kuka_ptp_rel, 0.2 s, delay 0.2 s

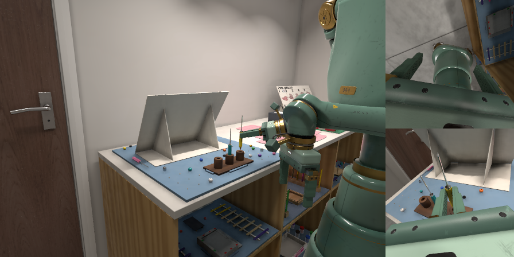R joints -19 -1 -22 95 75 54 81, 379 -205 922, 87 -41 -26, -43 -90 0, 13. L joints 5 0 -27 91 40 -115 65, 334 100 848, 0 0 -100, 0 -100 0, 110. Torso joints 494. Base. Camera 657 617 1142, -9 -97 -23, -100 10 0

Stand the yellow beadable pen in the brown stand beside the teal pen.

R: PTP_REL {A1 0.51, A2 0.07, A3 -0.25, A4 -1.37, A5 -0.74, A6 0.35, A7 1.16}
R: GRIP(8.6)
